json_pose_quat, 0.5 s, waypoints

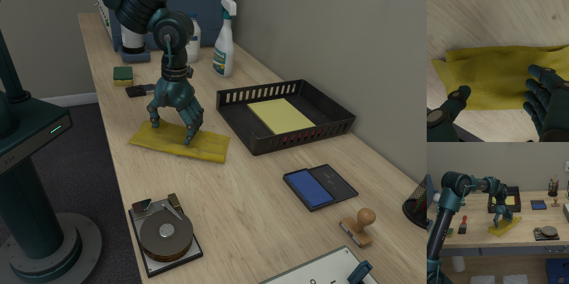R 616 111 40, 0 -1 -100, 100 7 0, 85, tips 0 -53 145, 35 52 147, 12 51 147, -12 51 147, -35 51 146. Camera 897 -433 483, -23 75 -62, 93 36 9
{"arm": {"position": [0.616, 0.111, 0.040], "rotation": [0.003, 0.684, 0.730, -0.004], "gripper": 0.085, "thumb": [0.000, -0.053, 0.145], "index": [0.035, 0.052, 0.147], "middle": [0.012, 0.051, 0.147], "ring": [-0.012, 0.051, 0.147], "little": [-0.035, 0.051, 0.146]}}

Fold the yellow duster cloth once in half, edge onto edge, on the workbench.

{"arm": {"position": [0.624, 0.104, 0.019], "rotation": [-0.002, 0.682, 0.731, 0.000], "gripper": 0.086, "index": [0.035, 0.051, 0.147], "middle": [0.012, 0.050, 0.147]}}
